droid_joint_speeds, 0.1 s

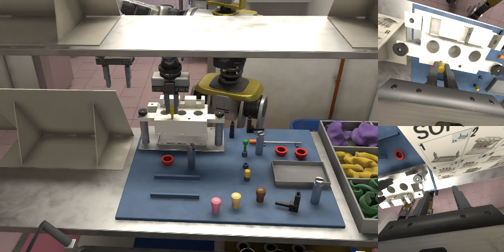R joints 120 37 -109 84 -67 92 24, 491 -201 1111, 0 0 -100, 34 -94 0, 54. L joints 106 6 -100 74 -72 87 -94, 472 -22 1044, 0 0 -100, -34 94 0, 14. Torso joints 429. Base. Camera 1380 448 1637, -77 -35 -54, -40 91 -2

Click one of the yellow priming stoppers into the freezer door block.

[0.00, 0.00, 0.00, 0.00, 0.00, 0.00, 0.00, 0.51, -0.03, 0.01, -0.02, 0.02, -0.03, -0.04, 0.01, 1.00, 0.000, 0.000, 0.000, 0.00]
